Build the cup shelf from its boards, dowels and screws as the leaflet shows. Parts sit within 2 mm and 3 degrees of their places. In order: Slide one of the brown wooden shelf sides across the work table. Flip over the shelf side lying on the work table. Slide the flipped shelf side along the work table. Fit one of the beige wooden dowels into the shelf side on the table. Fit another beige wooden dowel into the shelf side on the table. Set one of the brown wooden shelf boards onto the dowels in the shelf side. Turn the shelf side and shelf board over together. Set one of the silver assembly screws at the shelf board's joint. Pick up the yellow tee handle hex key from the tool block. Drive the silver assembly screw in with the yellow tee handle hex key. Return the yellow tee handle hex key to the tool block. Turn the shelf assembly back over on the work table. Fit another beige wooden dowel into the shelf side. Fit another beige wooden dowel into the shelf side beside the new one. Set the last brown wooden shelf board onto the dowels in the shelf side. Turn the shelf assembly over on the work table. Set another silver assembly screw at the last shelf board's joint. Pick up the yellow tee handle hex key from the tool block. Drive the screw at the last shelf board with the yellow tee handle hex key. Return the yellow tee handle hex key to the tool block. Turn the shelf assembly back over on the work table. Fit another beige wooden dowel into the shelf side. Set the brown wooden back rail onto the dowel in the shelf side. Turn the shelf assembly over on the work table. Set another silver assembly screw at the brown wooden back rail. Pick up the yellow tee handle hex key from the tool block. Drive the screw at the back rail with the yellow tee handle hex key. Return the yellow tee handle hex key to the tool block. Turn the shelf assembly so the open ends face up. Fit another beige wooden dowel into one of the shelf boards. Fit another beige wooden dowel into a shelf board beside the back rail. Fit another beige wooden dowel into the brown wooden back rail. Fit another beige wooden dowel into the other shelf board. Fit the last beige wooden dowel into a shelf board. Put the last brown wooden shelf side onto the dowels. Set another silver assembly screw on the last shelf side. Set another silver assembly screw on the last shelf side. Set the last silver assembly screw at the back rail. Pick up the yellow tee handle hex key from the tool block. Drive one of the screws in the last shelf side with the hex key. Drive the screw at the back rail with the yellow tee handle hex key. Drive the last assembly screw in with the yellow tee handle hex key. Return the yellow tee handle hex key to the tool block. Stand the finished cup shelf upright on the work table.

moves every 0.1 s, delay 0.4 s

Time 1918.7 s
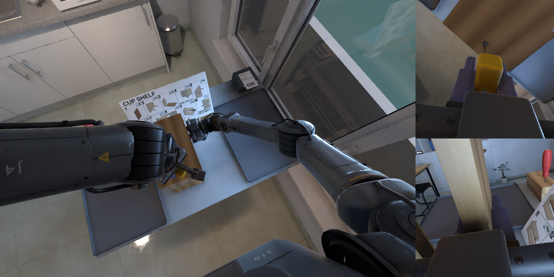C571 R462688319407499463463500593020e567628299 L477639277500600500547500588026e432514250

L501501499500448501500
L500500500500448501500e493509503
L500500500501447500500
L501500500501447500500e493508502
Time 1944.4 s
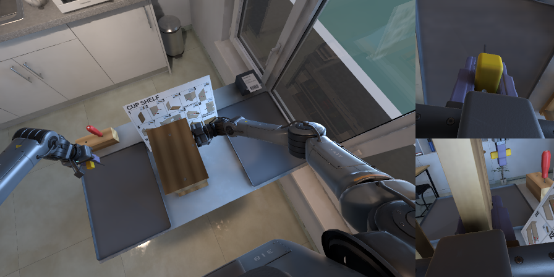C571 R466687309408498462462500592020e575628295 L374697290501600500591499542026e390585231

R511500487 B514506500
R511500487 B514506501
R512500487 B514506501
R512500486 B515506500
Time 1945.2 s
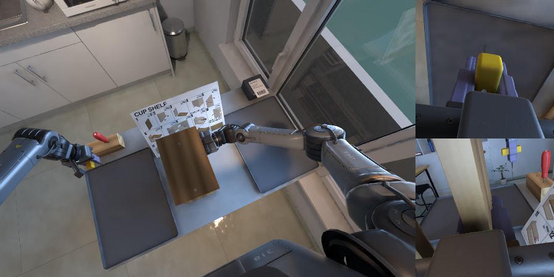C571 R476685301407498465465500593020e588626290 L374696292501600500592499540026e388583233

R512500486 B515507500
R512500486 B515507500
R512500486 B515506500
R511500487 B514506500
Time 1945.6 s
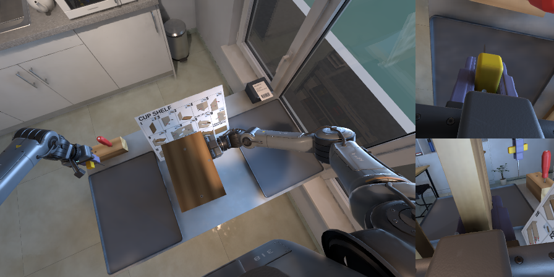C570 R474685295407498464464500593020e587625289 L367696291501600500591499541026e382583231

R511500487 B514506500
R511500487 B514506500
R511500488 B513505500
R510500489 B512505500
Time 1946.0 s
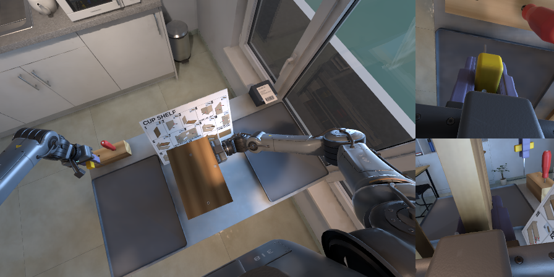C571 R486683289407498464464500593020e600622285 L373694291501600500592499540026e388581231

R510500489 B511505500
R509500490 B511505500
R508500490 B510505500
R507500491 B509504500
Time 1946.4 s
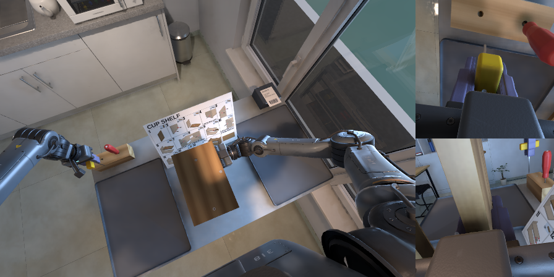C571 R495682286407498464464500593020e608620286 L377693292501600500591499541026e392580233

R507500492 B508503500
R506500492 B508503500
R506500493 B507503500
R505500494 B506502500
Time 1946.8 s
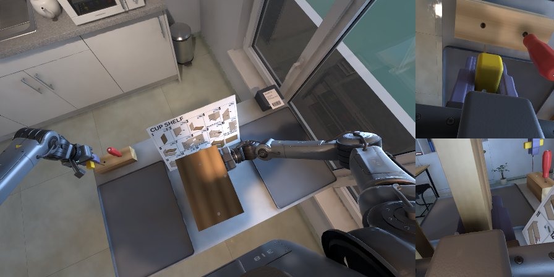C571 R495686281407498464464500593020e608623282 L374697291501600500592499540026e388584232

R503500495 B504502500
R503500497 B503502500
R502500497
B501500500
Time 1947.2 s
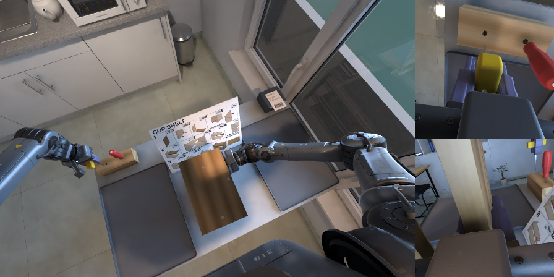C571 R497690276407498464464500593020e610626279 L374701289501600500592499540026e388588229

hold
hold
hold
R500500499500500500500
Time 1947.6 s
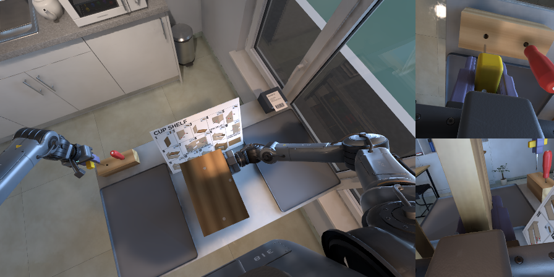C571 R501685277406498465465500594020e613621280 L376696292501600500592499539026e389583233

hold
L500502500
L499505502
L499508503
L499511503
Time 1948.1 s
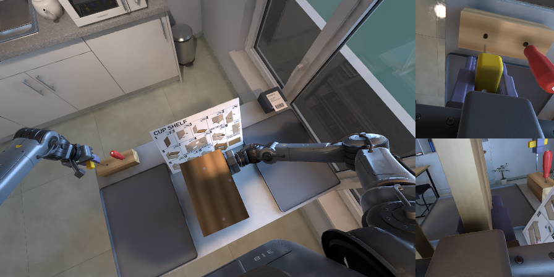C571 R501685277406498465465500594020e613622279 L376696292501600500592499539026e389583233

L499515502
L499518501
L499521500
L499522500
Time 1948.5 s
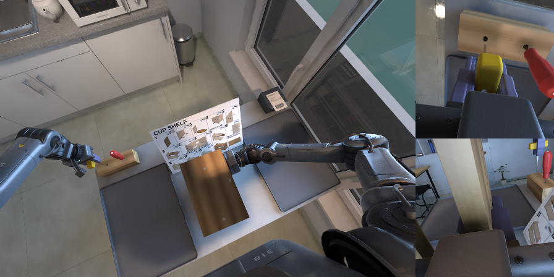C571 R501685277406498465465500594020e613622279 L376698293501600500592499539026e391585235

L499522501
L499521501
L500517500
L500513500
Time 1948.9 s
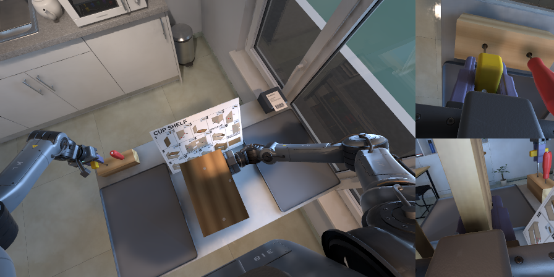C571 R501685277406497465465500594020e613622279 L376706294501600500592499539026e396592238

L500509500
L500507500
L499504500
L500503499
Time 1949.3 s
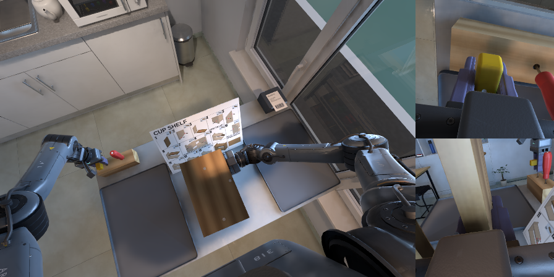C571 R501685277406497465465500594020e613622279 L375715294501600500592499539026e404600241

hold
hold
hold
hold
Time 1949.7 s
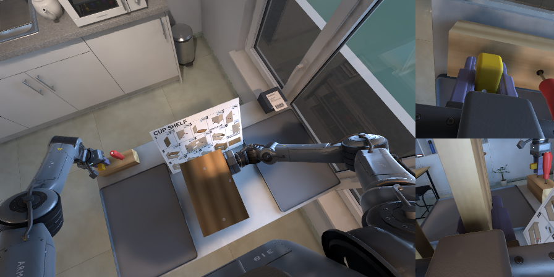C571 R501685277406497465465500594020e613622279 L375719294501600500592499539026e408604243

hold
hold
hold
hold
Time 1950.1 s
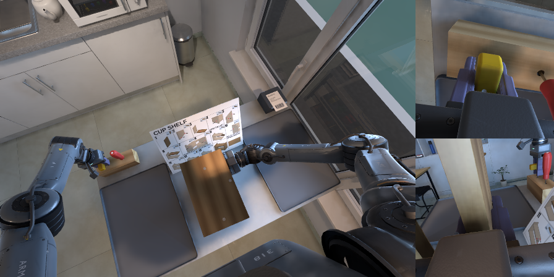C571 R501685277406497465465500594020e613622279 L375719294501600500592499539026e408604243

hold
hold
hold
L500500500500500500521
hold
